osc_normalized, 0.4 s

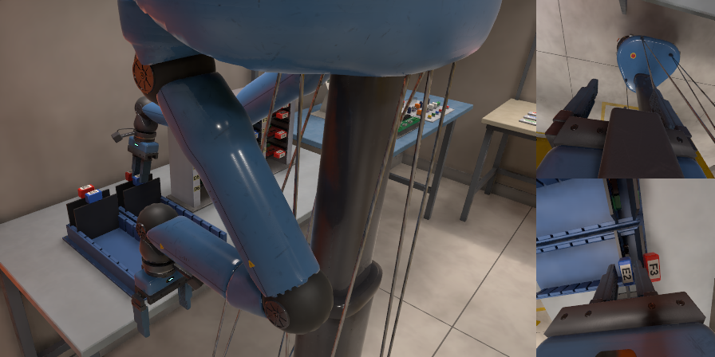R 672 -89 145, 1 21 -98, 100 -1 0, 31. L 151 216 124, 0 0 -100, 0 -100 0, 94. Base. Camera -419 608 792, 56 -69 -45, -76 -65 5

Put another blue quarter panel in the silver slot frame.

[0.001, 0.001, -0.034, -0.001, 0.004, 0.002, 1.00, 0.000, 0.000, 0.000, 0.000, 0.000, 0.000, -1.00, 0.000, 0.000, 0.000]
